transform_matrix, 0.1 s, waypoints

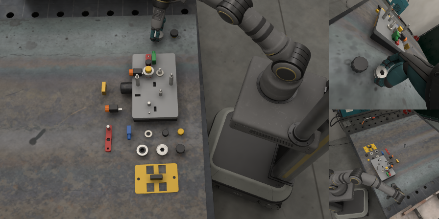R 542 -54 18, 0 0 -100, 4 100 0, 31, tips 13 17 104, 21 61 106, 5 61 105. Base. Camera 216 764 1215, 14 -40 -91, -93 -36 1
matrix: -0.999 0.038 0.001 0.542 0.038 0.999 -0.002 -0.054 -0.001 -0.002 -1.000 0.018; gripper: 0.031; thumb: 0.013 0.017 0.104; index: 0.021 0.061 0.106; middle: 0.005 0.061 0.105
base: 0.000 0.000 0.000

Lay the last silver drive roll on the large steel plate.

matrix: -0.999 0.032 0.001 0.542 0.032 0.999 0.004 -0.054 -0.001 0.004 -1.000 0.017; gripper: 0.017; thumb: 0.013 0.022 0.103; index: 0.020 0.058 0.105; middle: 0.005 0.058 0.105
base: 0.001 0.000 0.000
